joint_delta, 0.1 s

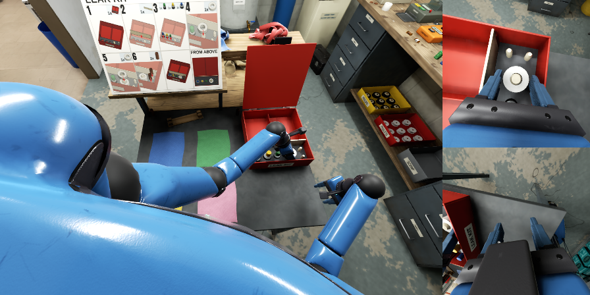R joints 12 2 108 11 -105 31, 464 -257 78, 13 16 -98, -63 -75 -21, 59. L joints -23 25 69 21 -67 139, 605 -88 61, 27 -47 -84, -87 -50 0, 59. Torso joints 716. Base. Head 26 60. Camera 90 29 825, 45 22 -87, 44 -90 0

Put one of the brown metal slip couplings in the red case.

R500500501500500500500 L501497533495472513507 B500500500 E499500
